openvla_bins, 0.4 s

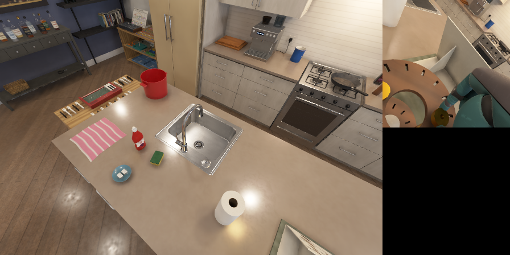R 492 704 414, -2 65 76, 22 -74 64, 4, tips 10 31 122, 19 64 123, 7 35 81, -9 30 75, -18 32 65. Base. Camera 1932, 2 -65 -76

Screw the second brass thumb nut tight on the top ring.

128 128 128 128 128 128 32 126 115 130 126 141 130 128 128 128 128 128 128 128 128 128 128 128 128
